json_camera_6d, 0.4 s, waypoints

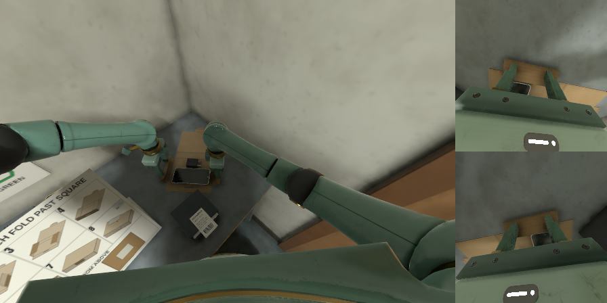R -36 72 684, 0 59 81, -5 80 -59, 56. L -270 62 693, 0 59 81, 5 -81 59, 56. Base. Head -5 54. Camera 1432, 0 -59 -81
{"right": {"position": [-0.036, 0.072, 0.684], "rotation": [0.999, 0.043, -0.031, -0.053, 0.805, -0.591], "gripper": 0.056}, "left": {"position": [-0.270, 0.062, 0.693], "rotation": [-0.999, -0.039, 0.027, 0.048, -0.806, 0.590], "gripper": 0.056}, "base": [0.000, 0.000, 0.000], "head": [-0.091, 0.940]}

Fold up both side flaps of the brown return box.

{"right": {"position": [-0.039, 0.072, 0.685], "rotation": [0.999, 0.044, -0.028, -0.052, 0.806, -0.589], "gripper": 0.056}, "left": {"position": [-0.267, 0.063, 0.693], "rotation": [-0.999, -0.039, 0.029, 0.049, -0.806, 0.590], "gripper": 0.056}, "base": [0.000, 0.000, 0.000], "head": [-0.090, 0.940]}
